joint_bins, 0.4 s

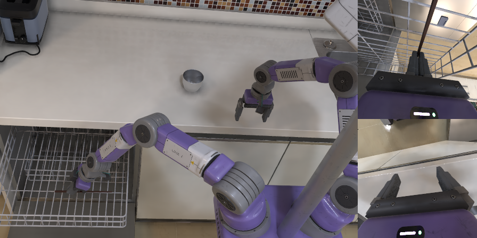R joints -35 43 -7 99 -17 50 41, 428 35 945, 0 0 -100, 0 100 0, 94. L joints 43 75 -35 67 -18 3 67, 289 696 628, 0 50 -87, -100 -1 0, 6. Torso joints 210. Camera -570 483 2052, 66 -12 -75, -4 -99 12

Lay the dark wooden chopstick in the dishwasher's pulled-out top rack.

128 128 128 128 128 128 128 255 130 131 128 124 129 129 128 17 128
